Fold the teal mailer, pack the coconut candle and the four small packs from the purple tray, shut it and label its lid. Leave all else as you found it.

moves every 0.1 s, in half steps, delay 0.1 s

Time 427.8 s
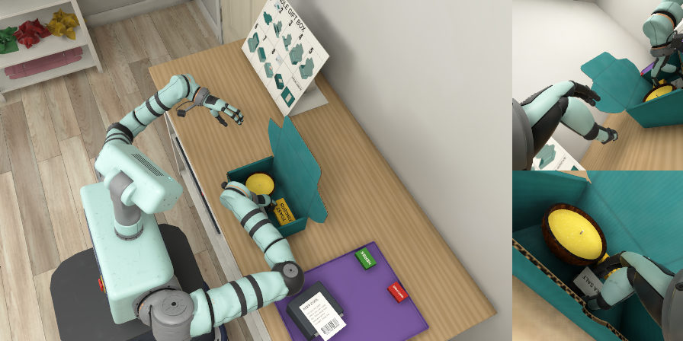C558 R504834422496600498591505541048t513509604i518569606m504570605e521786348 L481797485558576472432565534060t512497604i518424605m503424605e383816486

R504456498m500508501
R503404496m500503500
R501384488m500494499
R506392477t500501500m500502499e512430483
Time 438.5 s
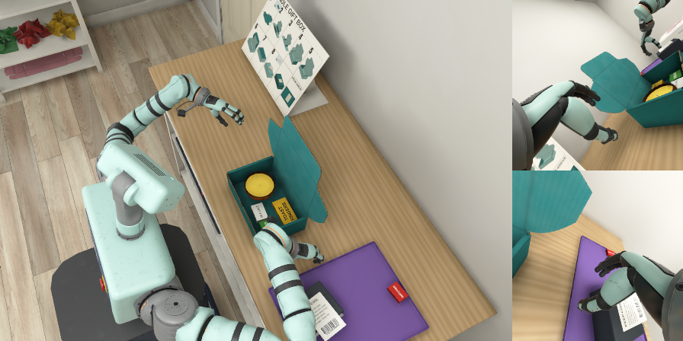C558 R539808367502599511599499490060t513503605i518575606m503575606e523765290 L481797485558576472432565534060t512497604i518424605m503424605e383816486

R596502450506542495500i500503500
R604502466506542495500t500497500i500503500m500503500
R610502478508542494500t500497500i500503500m500503500
R614504486508540494500t500497500i500503500
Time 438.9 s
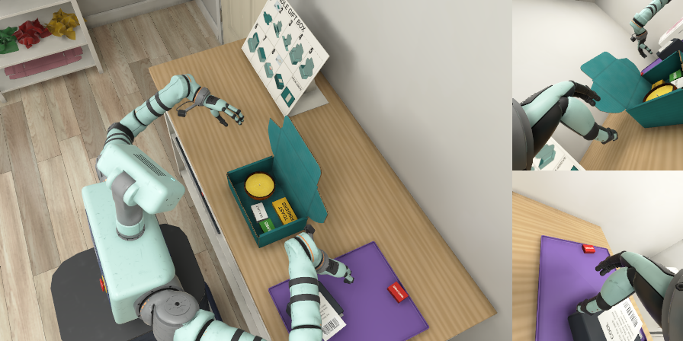C558 R565810359509598515590499456067t512499605i518579606m503579606e522767289 L481797485558576472432564534060t512497604i518424605m503424605e383816486

R615504489508540494500t500497500i500503500m500503500
R615504489509542491500
R616504491509542491500t500497500i500503500m500503500
R619502492509542491500
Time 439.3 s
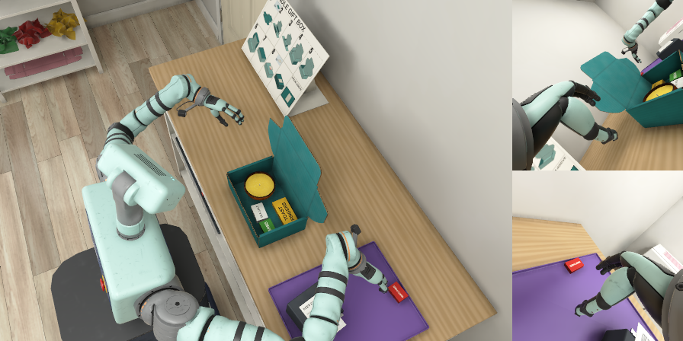C558 R588811357516597517574499433073t512496605i518582606m503582606e526771300 L481797485558577472432564534060t512497604i518424605m503424605e383816486

R613508493507540492500m500502500
R581536493505530493500
R549558495504518494500
R522542496502508495500
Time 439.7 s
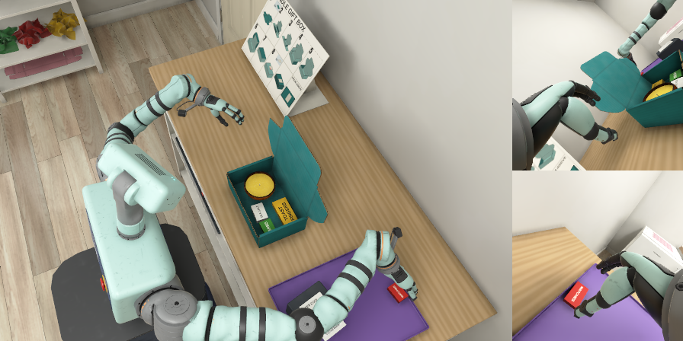C558 R608820355523596516557501418076t512495605i518584606m503583606e528776316 L481797485558577472432564534060t512497604i518424605m503424605e383816486

hold
hold
R497498499
hold
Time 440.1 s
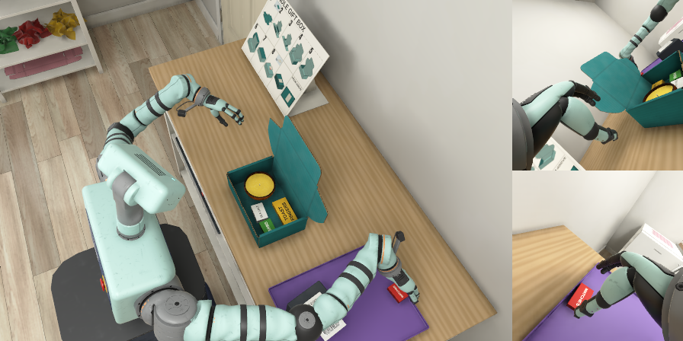C558 R608821355524596516556500417076t512495605i518584606m503583606e528777317 L481797485558576472432564534060t512497604i518424605m503424605e383816486

R497504499
R496538497500502500500
R494570496500504500500
R494564496502504499500
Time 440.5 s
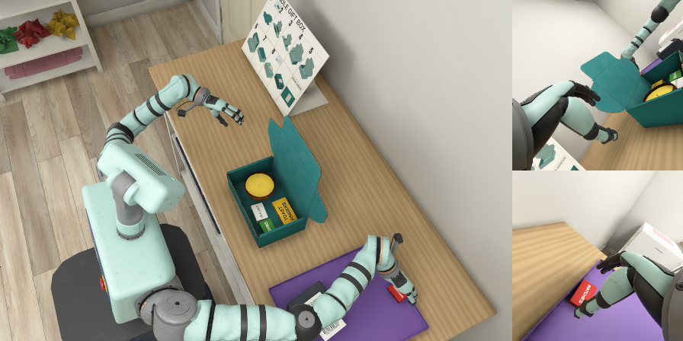C558 R608829355524596516555500417076t512495605i518584606m503583606e528781318 L481797485558576472432564534060t512497604i518424605m503424605e383816486

R496542497
R498520496
hold
hold
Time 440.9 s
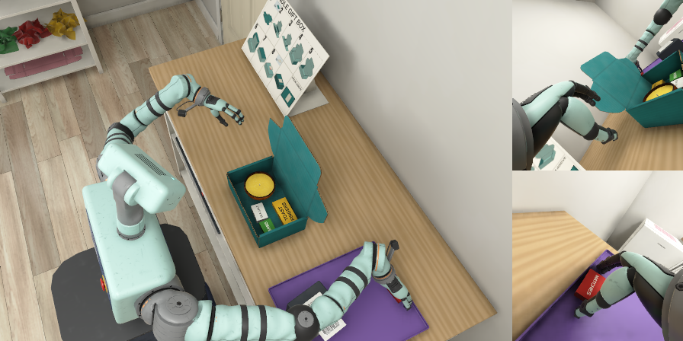C558 R608835355525596516554500416076t512495605i518584606m503584606e527784318 L481797485558576472432564534060t512497604i518424605m503424605e383816486

R497498499t500503500i500498500m500498500
Rt500508500i500492500m500492500
Rt500512500i500489500m500489500
R497498499500500500500t500511500i500489500m500489500
Rt500501500i500501500m500500499
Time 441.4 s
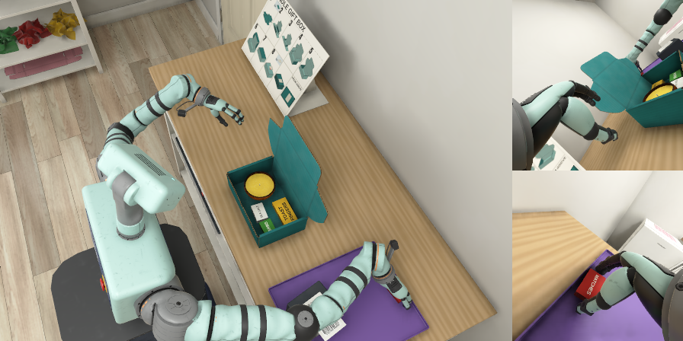C558 R608835355525596516555500416060t513504605i518575606m503576606e527784319 L481797485558576472432564534060t512497604i518424605m503424605e383816486

Rt500505500i500497500m500498500
Rt501510500i500494500m500496500
R498496496t501515499i500489499m500493500
hold
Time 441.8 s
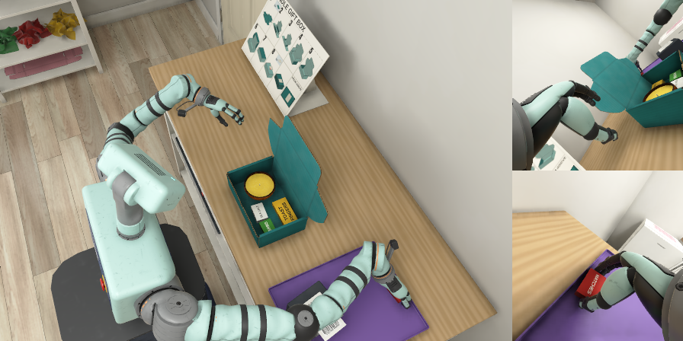C558 R608835355525596516554500416050t513509605i518571606m504573605e527784319 L481797485558576472432564534060t512497604i518424605m503424605e383816486

Rt500513498i500490499m500495499
Rm500494499
hold
hold
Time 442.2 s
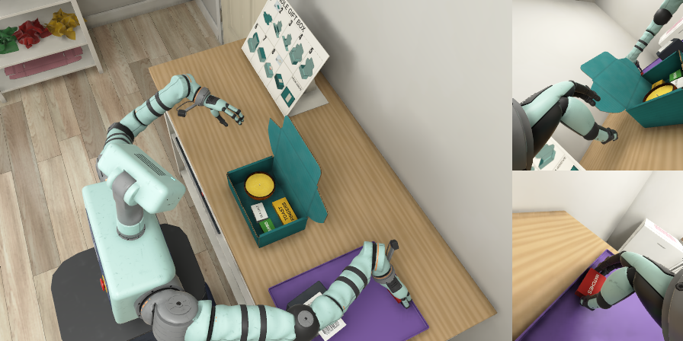C558 R608835355525596516555500416048t512510605i518570605m504571605e527784319 L481797485558576472432564534060t512497604i518424605m503424605e383816486

R494464496
R487430497
R479408497
R466402499500498500500e502452472
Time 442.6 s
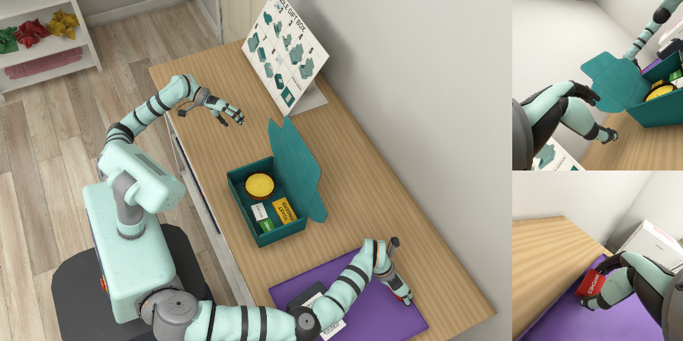C558 R606826355525596516555500416048t512510604i518570605m504571605e528779314 L481797485558576472432564534060t512497604i518424605m503424605e383816486

R442422500500484500500
R414450503500468500500
R394474504500458500500
R386488504498454501500t502514498
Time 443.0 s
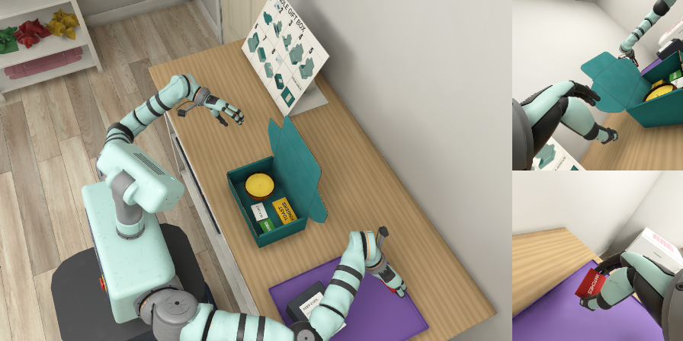C558 R591811356524595520568499426048t512510604i518570605m504571605e526772298 L481797485558576472432565534060t512497604i518424605m503424605e383816485

R380494506498454501500
R378494507499454503500
R379494509499454503500
R384494514501454502500
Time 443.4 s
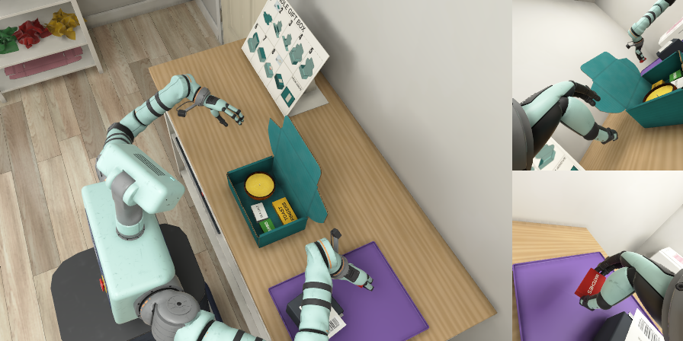C558 R565810358517595526589497454048t513510604i518570605m504571605e520770283 L481797485558576472432564534060t512497604i518424605m503424605e383816485

R394494526501454502500
R404494541498456501500
R419496561498460501500
R432496579501464502500
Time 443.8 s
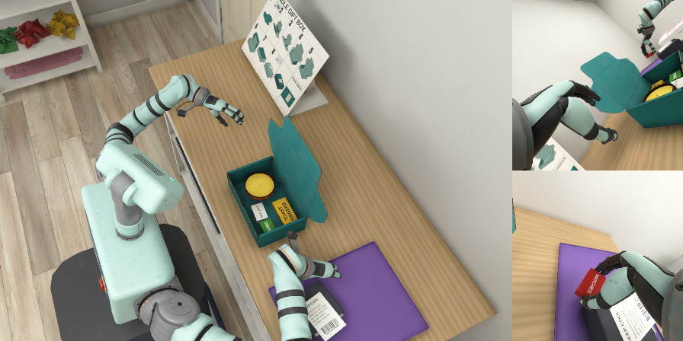C558 R543809366508595529599496485048t513510604i518570605m504571605e520770283 L481797485558576472432564534060t512497604i518424605m503424605e383816485

R447496596500466500500
R455496607500466500500
R458498613500466500500
R461496614502468499500
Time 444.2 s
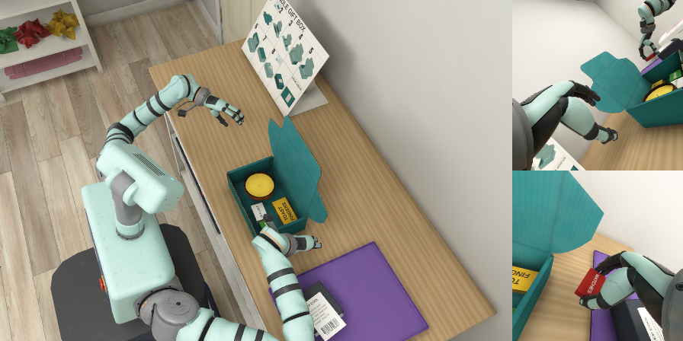C558 R532809388500596529599496511048t513510604i518570605m504571605e527775303 L481797485558577472432564534060t512497604i518424605m503424605e383816485

R462496615502468499500
R462500611502468499500
R471520589502474499500t500513498
R480544564502482499500
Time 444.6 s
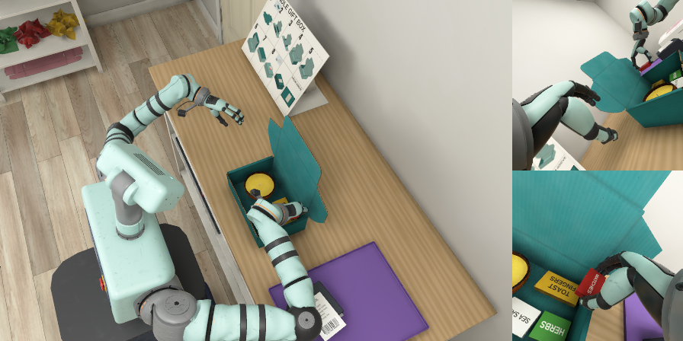C558 R524810413494596528594496534048t513510604i518570605m503571605e528780323 L481797485558577472432564534060t512497604i518424605m503424605e383816485

R489570532
R496584506
R499574494504498500500
R499550494t500510500i499493500m500497500
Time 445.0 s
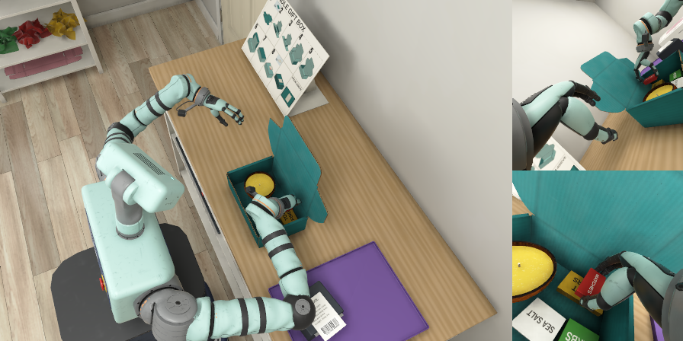C558 R523826419492596528592496540048t513510604i518570605m503571605e525792325 L481797485558577472432564534060t512497604i518424605m503424605e383816485

R500524496500500500500t500503500i500498500m500499500
R499506498t500499500i500501500m500501500
Rt500499500i500502500m500502500
Rt500499500i500502500m500502500
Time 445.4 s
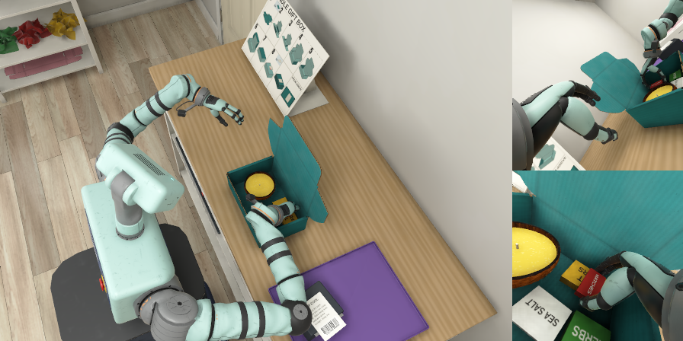C558 R522831419493596529591495540051t513508604i518571605m503571605e525794325 L481797485558576472432564534060t512497604i518424605m503424605e383816485

Rt500498500i500503500m500503500
Rt500494500i500505500m500506500
Rt500495500i500503500m500506500
Rt500497500m500506500
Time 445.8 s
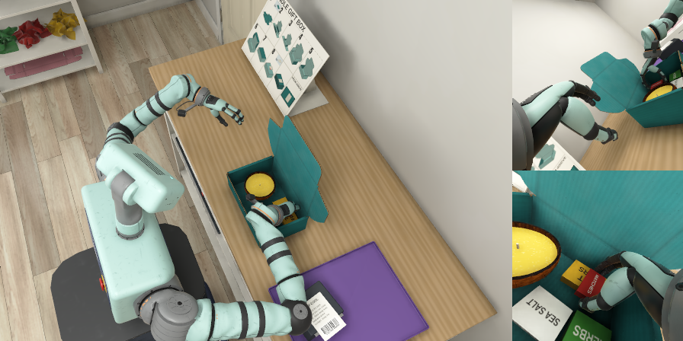C558 R522831419492596529591495540058t513505604i518575605m504575605e525794325 L481797485558576472432564534060t512497604i518424605m503424605e383816485

hold
Rm500503499
hold
hold
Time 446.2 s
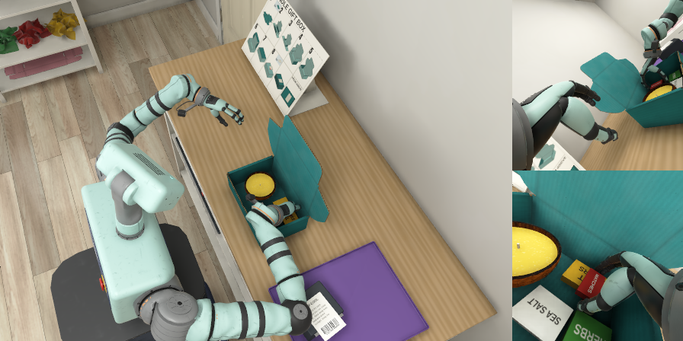C558 R522831419492596529591495540062t513503604i518576605m504579605e525794325 L481797485558576472432564534060t512497604i518424605m503424605e383816485

Rm500501500
hold
Rm500499500 Le495490507
Le479468515
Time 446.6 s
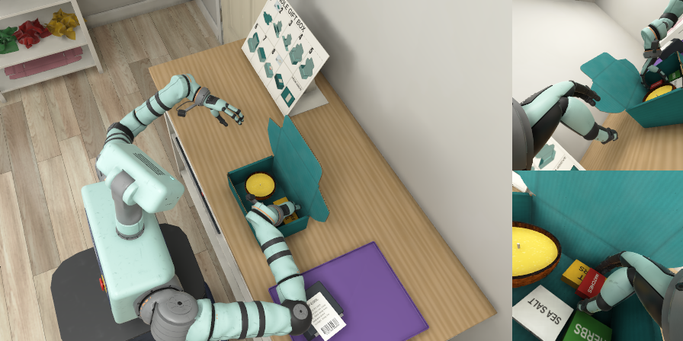C558 R522831419492596529591495540062t513503604i518576605m504579605e525794325 L481797485558577472432564534060t512497604i518424605m503424605e382815486

Le470450520
L498496496500500500500e467440519
Le474448515
Rm500499500
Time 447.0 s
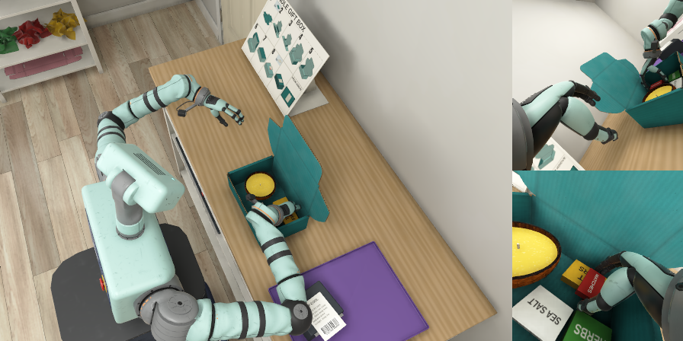C558 R522831419493596529591495540061t513503604i518576605m504578605e525794325 L481797485558577471432564534060t512497604i518424605m503424605e375803490

hold
Rm500498500 L499496498
hold
hold
R498446496e509464504
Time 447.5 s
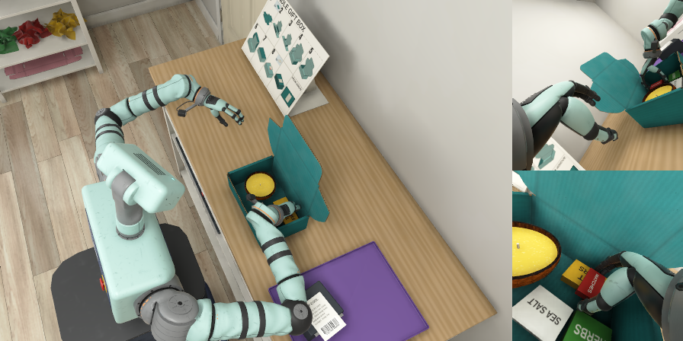C558 R523831419492596528591495540061t513503604i518576605m504576605e525794325 L481797485558577472432564534060t512497604i518424605m503424605e375803490

R497394495501500497500t500501500e517432507
R490378489503492487500i500499500m500498500
R486380480502484477500t500503500i500498500m500497500
R481380471503476465500t500504500m500499500
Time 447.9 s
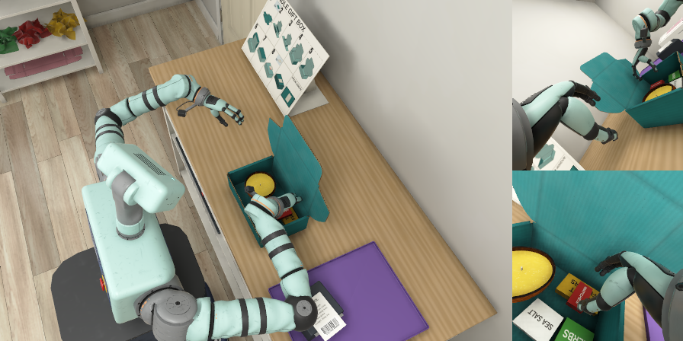C558 R522810418498596529589489544059t513503604i518575605m504576605e528779324 L481797485558576471432564534060t512497604i518424605m503424605e375803490

R478380464504470455500t500509500i500495500m500498500
R481384467505466453500t500501500i499500500m500500501
R487392475505468453500t500504500i500497500m500497500
R504398494508480458500t500499500m500497500
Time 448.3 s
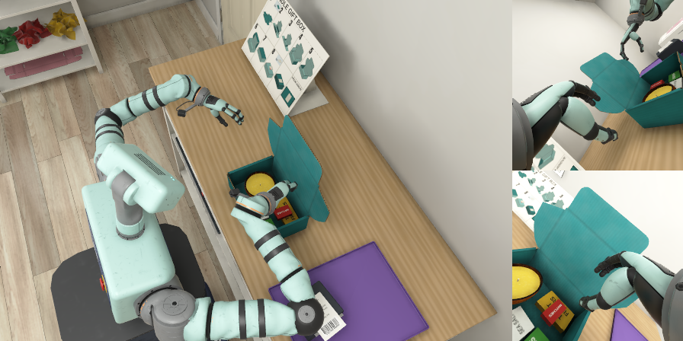C558 R519785412522591535569460561052t513509604i517572605m504574605e528767317 L481797485558576471432564534060t512497604i518424605m503424605e375803490

R521404514511492468500
R535414534514504475500
R547422548518512478500t500499500
R555424560521514479500
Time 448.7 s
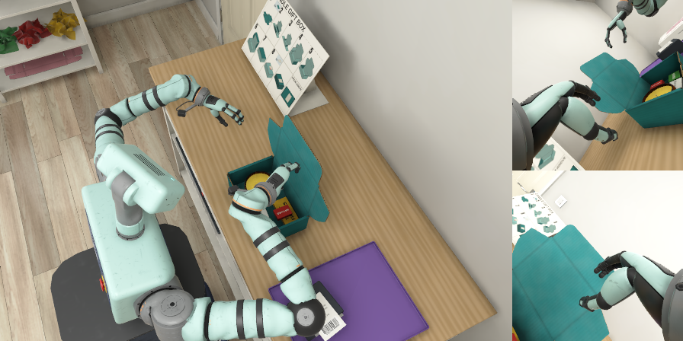C558 R527763418544579543554439557050t513509604i518571605m504571605e528761322 L481797485558577472432564534060t512497604i518424605m503424605e375803490

R557426565521514480500e493488557
R561428568521514480500e489486559
R562434565521514479500e487488558
R557470556516512483500
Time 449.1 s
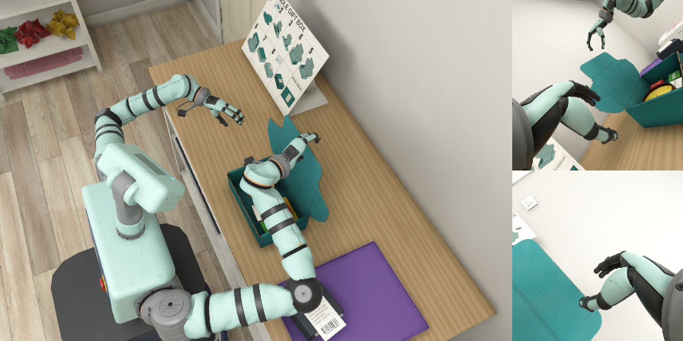C558 R539749432557567547551426544050t513508604i518571605m504571605e526758334 L481797485558577472431564534060t512497604i518424605m503424605e375803490

R546512542513508489500
R525542519508504494500
R502552499504500496500
R477534485510500488500
